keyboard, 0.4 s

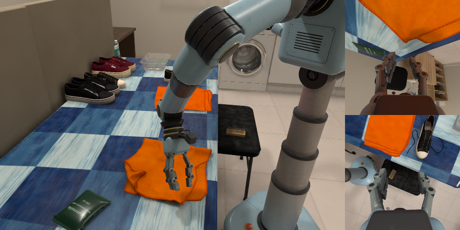R 327 343 1512, -42 90 -9, -27 -3 96, 75. L 33 560 579, 16 80 -58, 89 14 43, 36. Camera 1391, 0 49 87, 100 -1 0

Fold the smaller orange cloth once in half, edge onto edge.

L> d1 f33 w1 i9 q1 j4
